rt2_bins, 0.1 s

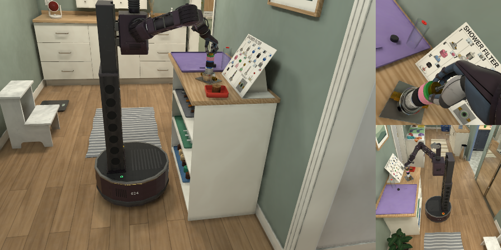R 486 -95 1032, 0 0 -100, 97 24 0, 22, tips 12 22 104, 20 56 105, 5 58 105, -9 36 47, -18 35 43. Base. Camera -34 -1785 1463, 21 86 -46, 98 -21 5

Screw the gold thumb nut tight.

0 128 128 128 127 129 93 232 128 123 131 128 130 129 127 130 129 128 128 128 128 128 128 128 128 128
